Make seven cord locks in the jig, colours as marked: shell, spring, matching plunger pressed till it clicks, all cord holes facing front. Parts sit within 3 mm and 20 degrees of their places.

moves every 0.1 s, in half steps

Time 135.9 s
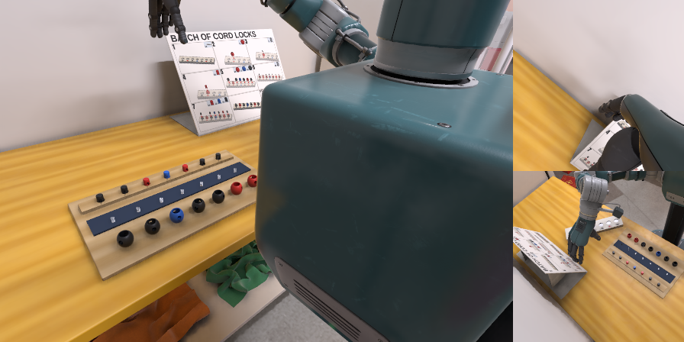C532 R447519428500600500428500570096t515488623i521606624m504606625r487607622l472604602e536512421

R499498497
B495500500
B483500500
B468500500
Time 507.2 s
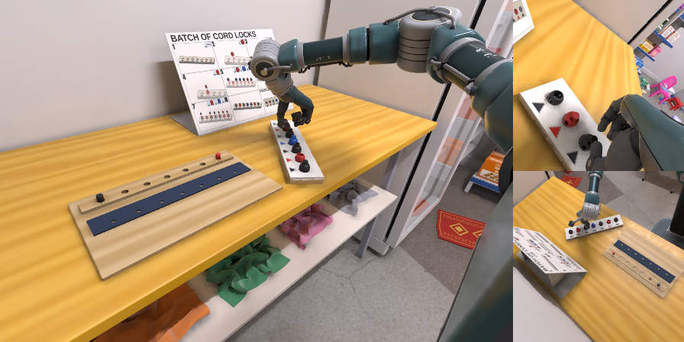C532 R525578439500600500589500546007t518531606i518563608m507544574r490540565l478539559e578512397

Rr500500501
Ri500499499
Rt500505500i500495500
R500500496
R498502495i500495500
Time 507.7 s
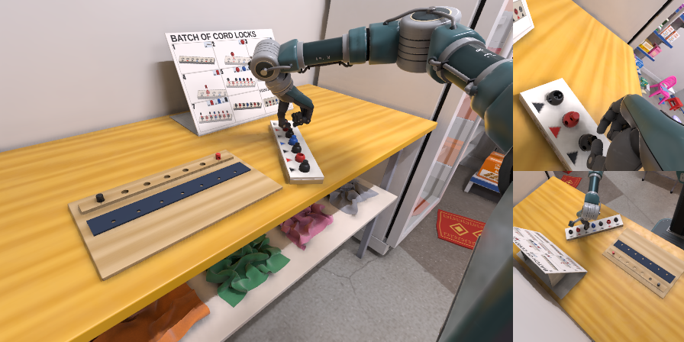C532 R526578439500600500589500546001t518535606i518558608m507544574r490540566l478539559e578512397

Ri501495500
Rt500501500i501495500
Rt500501500i501495500
Rt500502500i500496499
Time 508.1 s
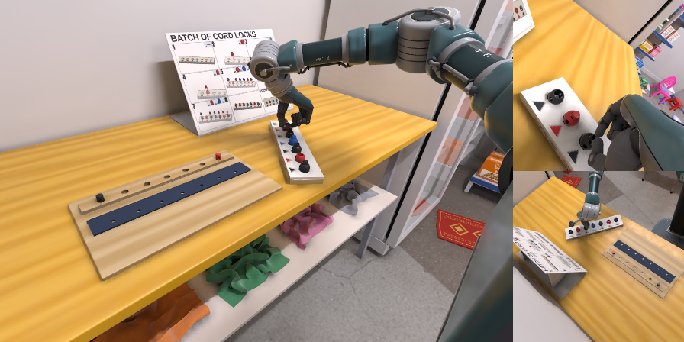C532 R525579438500600500589500546000t518537606i519553608m507544574r490540566l478539559e578512397

R501498498t500503500
Rt500504500i500499500
R501500498t500504500
R501506498t500504500
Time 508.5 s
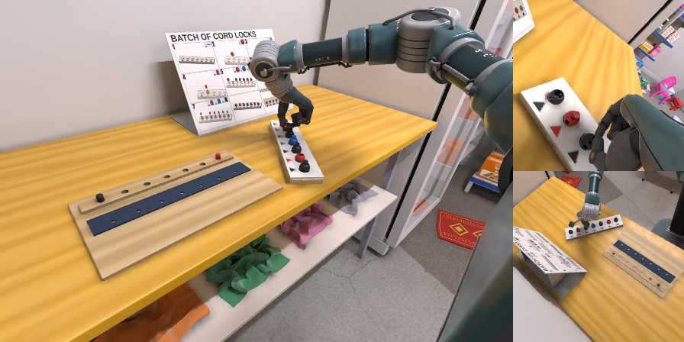C532 R525579439500600500589500546000t517540607i519552608m507544574r490540566l478539559e578512397

R501510498t500502498i500497498r500500499
R501508498t501504497i501494497m500500497r500500497l501500498
Rt501506496i501493496
R499504497t501506497m500500497r500500497l501500497
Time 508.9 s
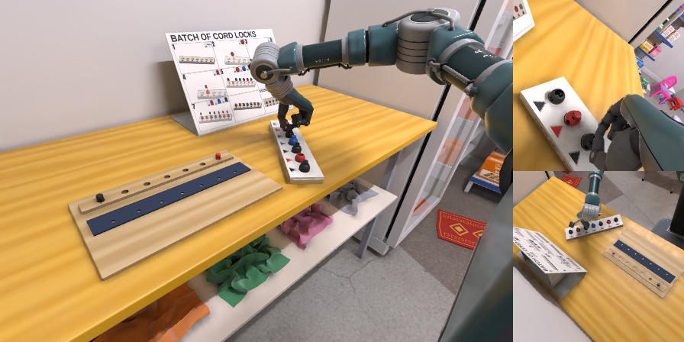C532 R526580439500600500589500546000t517540606i519551607m507544572r490540564l479539557e578513397

Rm500500497r500500497
Rm500500497r500500497l500500498
Rm500500497r500500497l500500498
R500498496t501504498i501496498
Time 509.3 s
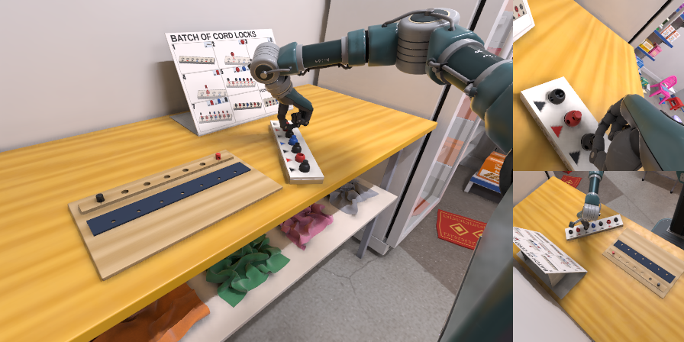C532 R525580439500600500589500546000t517540606i519551607m507544568r490540560l479539555e577513397

R500482496t501498499i500503499m499500502r500500501l500500501
R488470488500496500500t500491502i498512501m499499504r500500502l500499503
R464464471502490501500t500488502i498515501m500498504r500501505
R444472458502482501500m500499503l500499503
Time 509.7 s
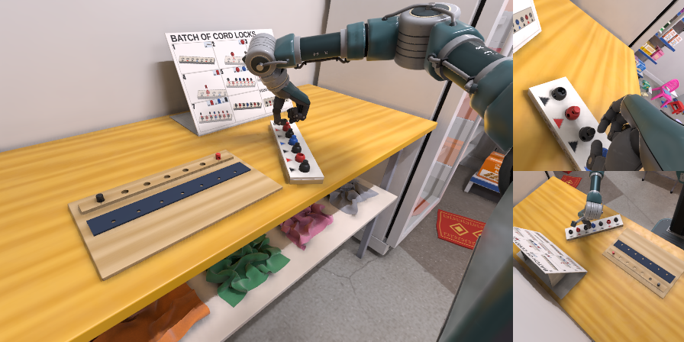C532 R520574435500600500586500550006t518531607i518563608m506542572r490540563l479539557e576510396

R437482450500474500500m500500502r500501503
R439490449500466500500t500498499m500501502r500500502
R443496451500464500500l500501501
R446500454500464500500m500501501e475488493
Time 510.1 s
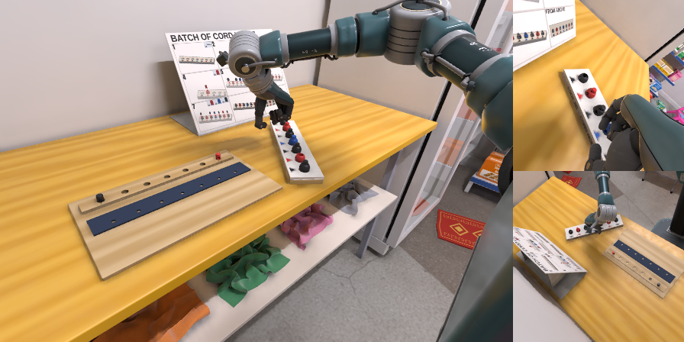C532 R507573425500600500571500570012t518528607i517566608m506543574r490540566l478539559e570508395

R446498454500462500500
R446496454500462500500
R446498454499464502500
R445500456499464502500
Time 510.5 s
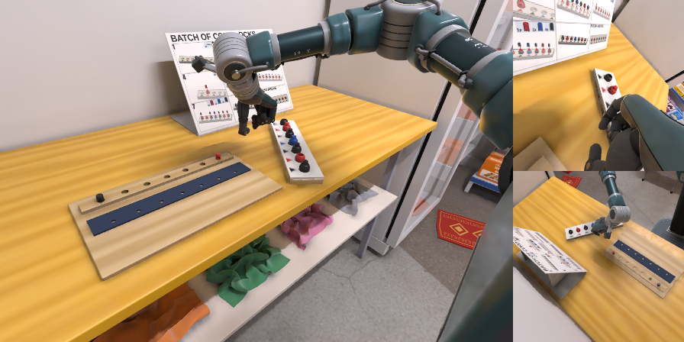C532 R495572415500600500549500587012t518528607i517566608m506543574r490540566l478539559e564506394

R447500457500464500500
R446498454500462500500
R443496455500462500500
R443496455500464500500
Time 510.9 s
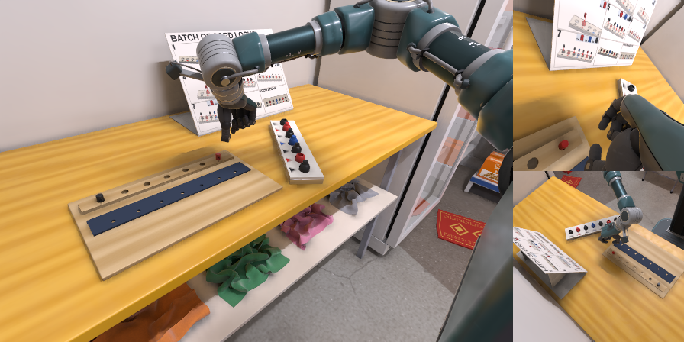C532 R483572406500600500522500597012t518528607i517566608m506543574r490540566l478539559e558505392

R442496457500464500500
R445496456499464502500
R447500453499462502500
R447500453502462501500
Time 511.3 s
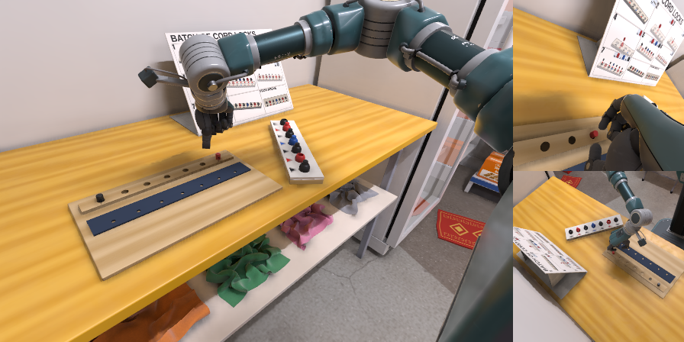C532 R471572397500600500494500600012t518528607i517566608m506543574r490540566l478539559e552505390

R446496454502464501500
R446494454499464502500
R446498454499464502500
R447500453500464500500
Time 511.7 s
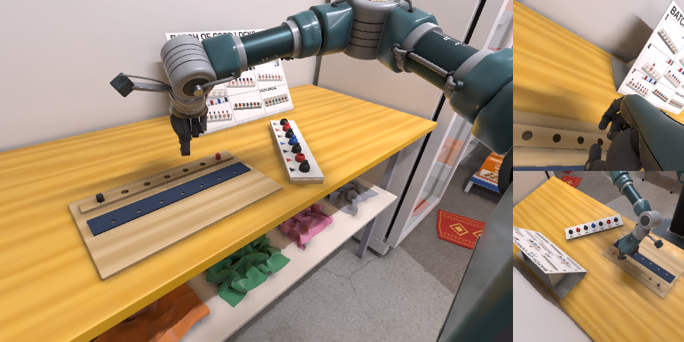C532 R459572387500600500467500594012t518528607i517566608m506543574r490540566l478539559e546505387

R447500453500462500500
R446500454499462502500e473502486
R445502456499464502500
R442500457502464501500
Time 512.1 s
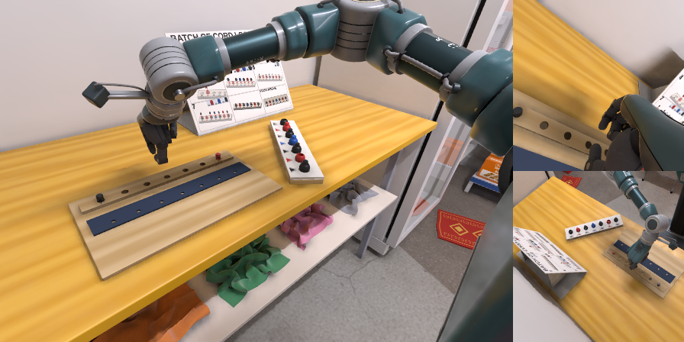C532 R446572378500600500442500582012t518528607i517566608m506543574r490540566l478539559e540506384

R443500455500462500500
R442500453499464502500
R442506453499464502500
R438516451500466500500
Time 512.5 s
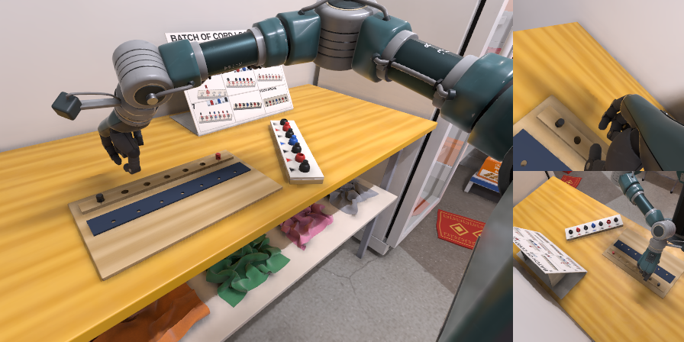C532 R433573368501600500422501562012t518528607i517566608m506543574r490540566l478539559e532509379

R437524450502470501500
R449530458501478503500
R473532477499490502500
R492526492
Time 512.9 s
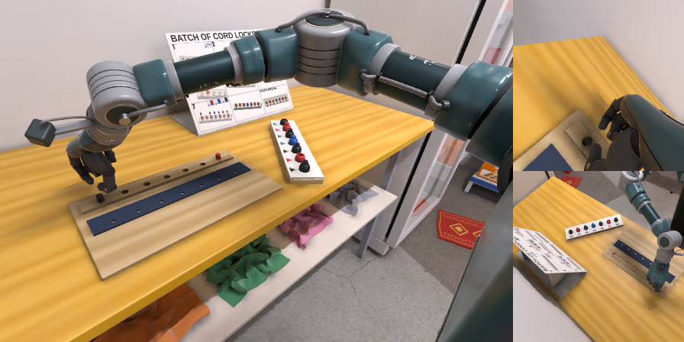C532 R424580361501600500414501551012t518528607i517566608m506543574r490540566l478539559e524515374

R501512498
hold
R501500498
hold
R499504497
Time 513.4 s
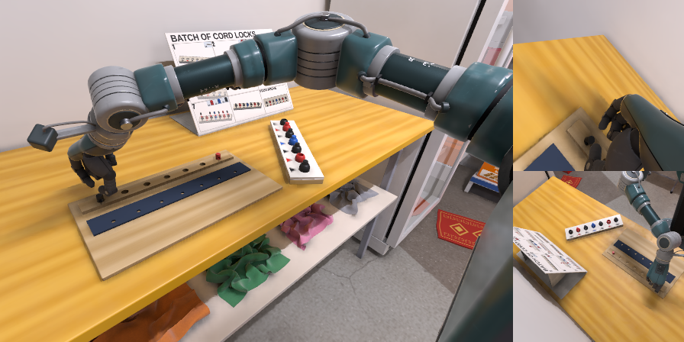C532 R424581361500600500414500552012t518528607i517566608m506543574r490540566l478539559e524516374

R499514497
R499522497
R499520497
R502512496
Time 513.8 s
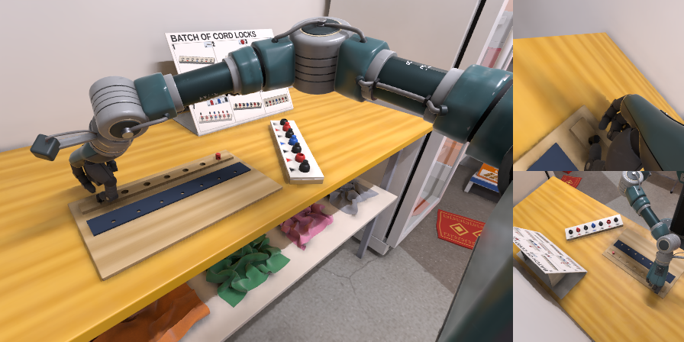C532 R424585361500600500414500552012t518528607i517566608m506543574r490540566l478539559e523518373

R502504496
hold
hold
Rt500505500i501495500
hold
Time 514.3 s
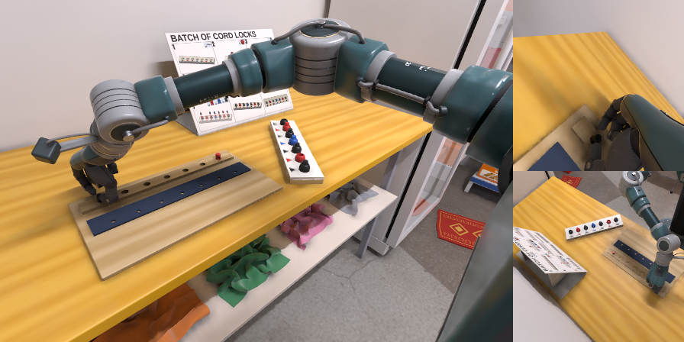C532 R424585361500600500414500552009t518530607i518564608m506543574r490540566l478539559e523518373

Ri501495500
Ri500495500
Rt500501500i500495500
Rt500501500i500495500
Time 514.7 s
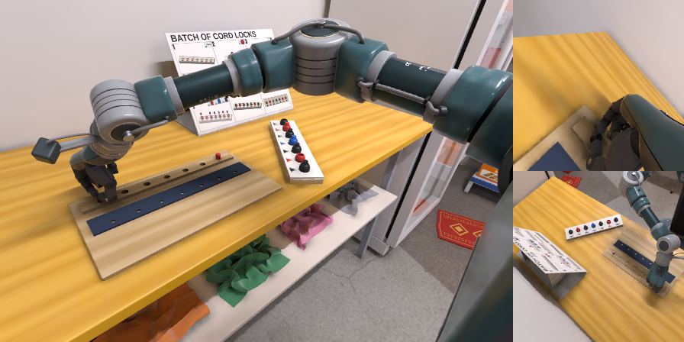C532 R424585361500600500414500552003t518533607i518558608m506543574r490540566l478539559e523518373

Rt500503500i501495500
Rt500500499i500498499
Rt500503498i500497498m500500498r500500498l501500499
Rt501505496i501495496m500500497r500500497l501500497
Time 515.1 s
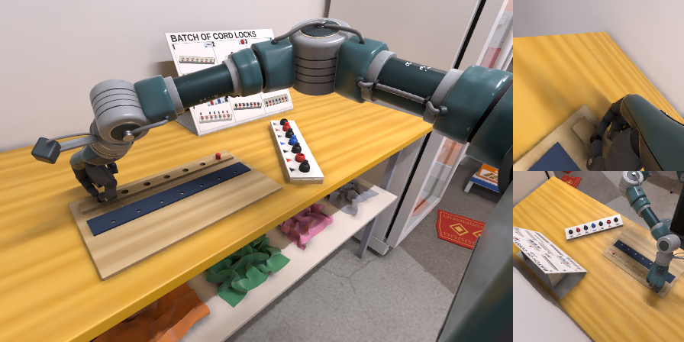C532 R424585361500600500414500552002t517533606i518556608m506544573r490540565l479539559e523518373

Rm500500497
Rt500507498i501493497m500500497r500500497
Rt500506498m500500497r500500497l501500498
Rm500500497l501501498
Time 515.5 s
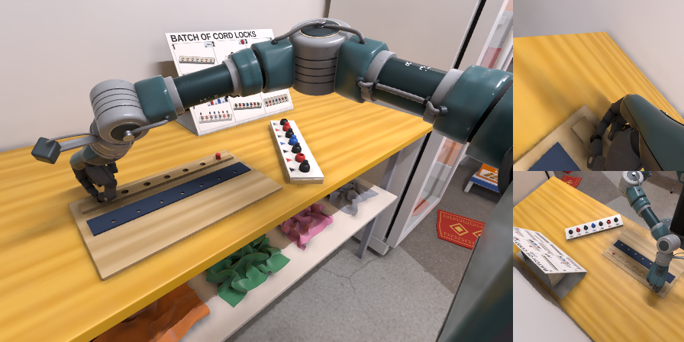C532 R424585361500600500414500552001t518534606i518556609m506544569r491540562l479539556e523518373

Rm500500497r500500497l500501498
R501494498m500500497l500500498
R501480498m500500497r499500497l500500498
R508460506500504500500
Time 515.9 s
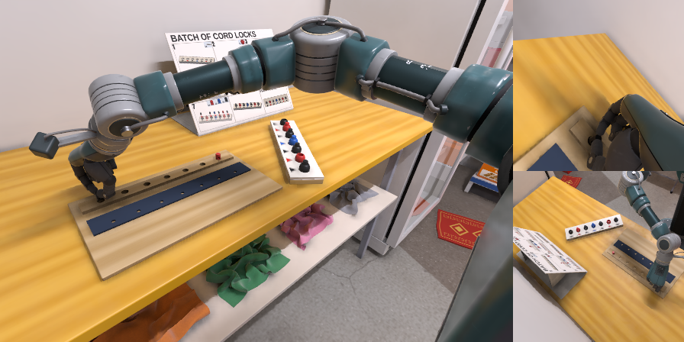C532 R424582361500600500415500552001t518534607i518556609m506544566r490540559l479540553e523517373

R524442519500510500500m500500497r500501498l500501498
R541440535500518500500
R553458547500528500500
R558478556500534500500m500501499r499501499l500501499
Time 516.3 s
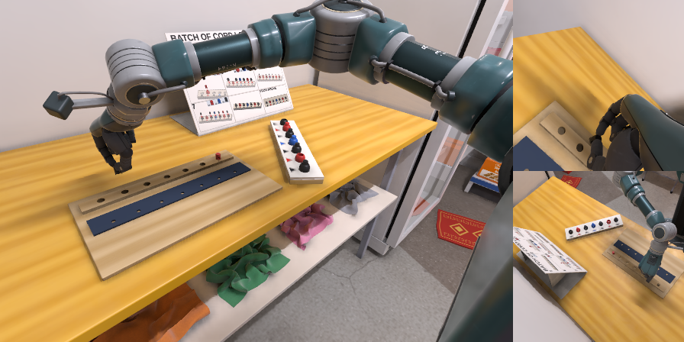C532 R433572370499600500424500566001t518534607i518556609m506544563r491541557l479541552e530510378

R558490558501536498500
R555496559501536498500
R554498556500536500500r500502499
R555500554500538500500
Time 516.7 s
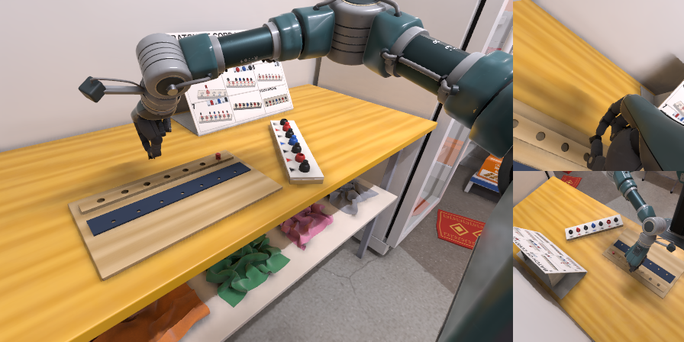C532 R446571383499600500445500584002t518534607i518556609m506545563r490542556l478542551e539507383

R555500554501538498500
R554502552501536498500
R555500548501536498500
R553498549501536498500
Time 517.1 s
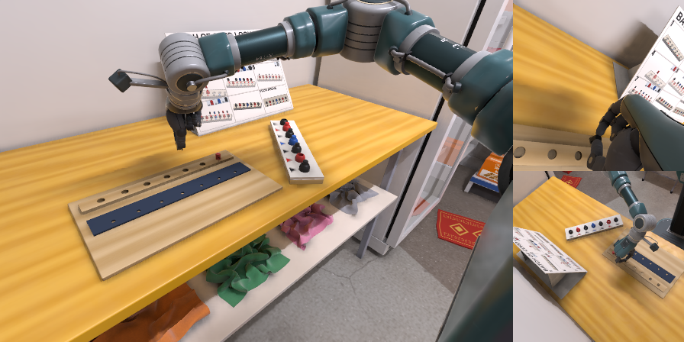C532 R458571395500600500471500596002t518534607i518556609m506545563r490543556l478542551e545506387

R552496551500536500500e525490509
R551496553500538500500e523494508
R551496553501538498500
R554500552501536498500
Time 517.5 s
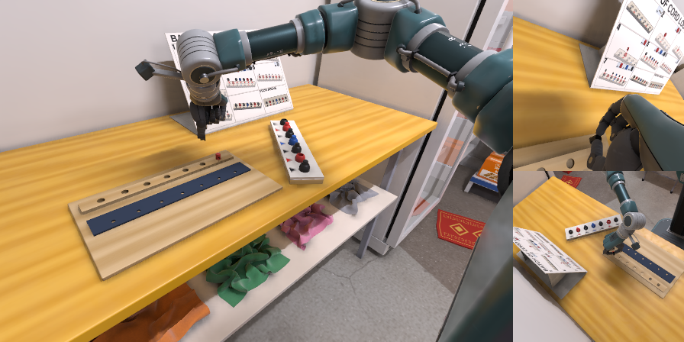C532 R469571407500600500499500600002t518534607i518556609m506545563r490543556l478542551e551505389

R556498553500536500500
R558498552500538500500
R555500550501538498500
R553500549501536498500
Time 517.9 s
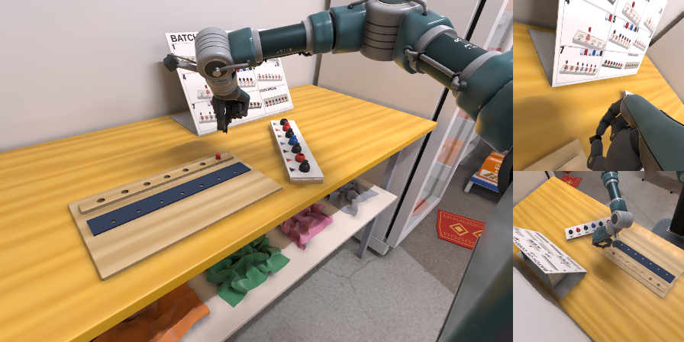C532 R481571419500600500527500596002t518534607i518556609m506545563r490543556l478542551e556506391

R553498549501536498500
R554498552500538500500
R550502550500536500500
R550502550501536498500
